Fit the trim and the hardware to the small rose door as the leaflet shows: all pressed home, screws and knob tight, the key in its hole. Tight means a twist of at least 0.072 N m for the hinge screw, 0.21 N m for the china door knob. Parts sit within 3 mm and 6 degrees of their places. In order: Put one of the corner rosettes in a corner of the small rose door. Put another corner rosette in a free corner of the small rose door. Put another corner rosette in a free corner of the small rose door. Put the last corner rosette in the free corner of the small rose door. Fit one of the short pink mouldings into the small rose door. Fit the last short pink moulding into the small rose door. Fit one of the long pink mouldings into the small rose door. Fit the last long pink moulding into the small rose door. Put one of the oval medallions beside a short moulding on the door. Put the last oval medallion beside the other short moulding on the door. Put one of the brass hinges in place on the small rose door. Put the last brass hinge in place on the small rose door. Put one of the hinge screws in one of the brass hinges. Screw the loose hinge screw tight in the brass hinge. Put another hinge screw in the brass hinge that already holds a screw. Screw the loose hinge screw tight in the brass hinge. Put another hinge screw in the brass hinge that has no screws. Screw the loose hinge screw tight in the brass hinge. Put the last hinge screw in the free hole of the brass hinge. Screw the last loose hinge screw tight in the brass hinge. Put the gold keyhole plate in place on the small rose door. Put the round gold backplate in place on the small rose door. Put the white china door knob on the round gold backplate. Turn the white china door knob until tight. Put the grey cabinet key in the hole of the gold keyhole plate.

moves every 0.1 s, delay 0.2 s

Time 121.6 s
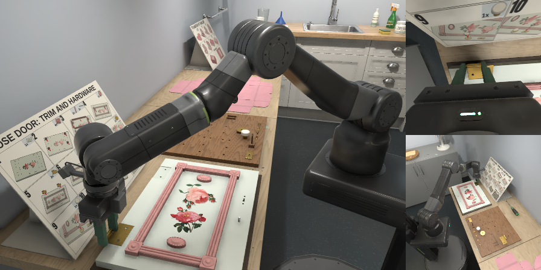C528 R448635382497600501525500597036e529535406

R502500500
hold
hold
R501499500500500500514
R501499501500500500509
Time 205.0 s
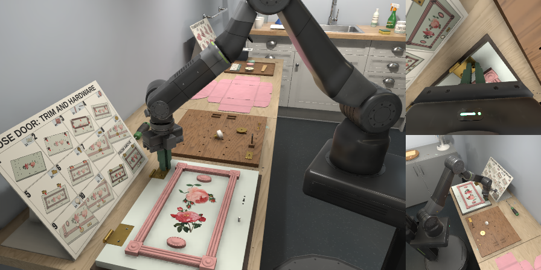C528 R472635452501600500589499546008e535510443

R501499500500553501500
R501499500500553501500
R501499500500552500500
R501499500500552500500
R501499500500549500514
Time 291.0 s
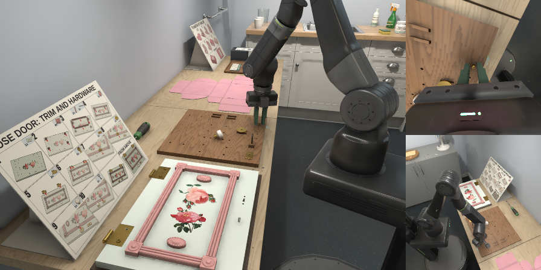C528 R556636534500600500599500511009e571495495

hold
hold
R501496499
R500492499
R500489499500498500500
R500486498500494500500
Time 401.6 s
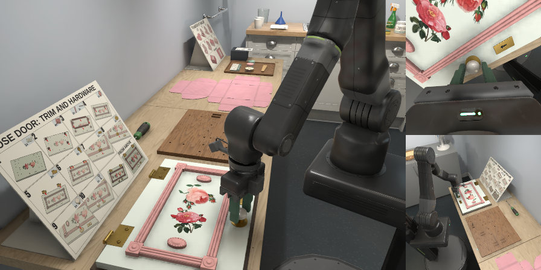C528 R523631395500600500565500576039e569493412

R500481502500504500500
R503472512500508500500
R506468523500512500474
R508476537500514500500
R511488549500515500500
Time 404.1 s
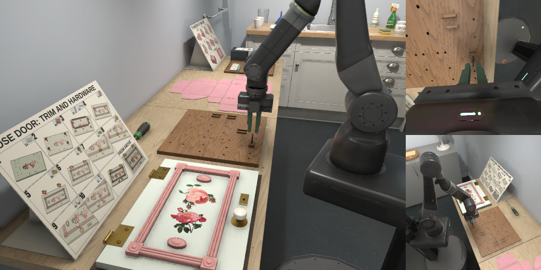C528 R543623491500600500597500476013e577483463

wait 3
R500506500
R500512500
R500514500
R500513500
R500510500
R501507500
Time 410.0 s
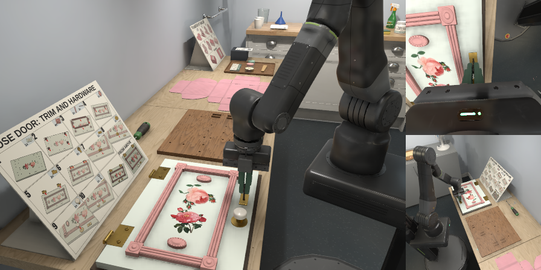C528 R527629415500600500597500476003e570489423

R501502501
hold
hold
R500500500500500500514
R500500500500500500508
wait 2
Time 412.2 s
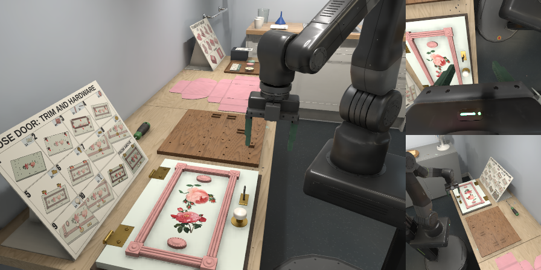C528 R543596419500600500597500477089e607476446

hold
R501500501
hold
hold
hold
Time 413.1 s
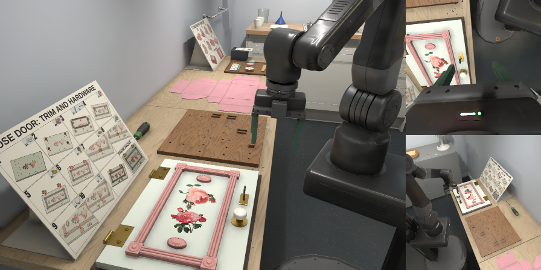C528 R544596419500600500597500477089e608475446

done
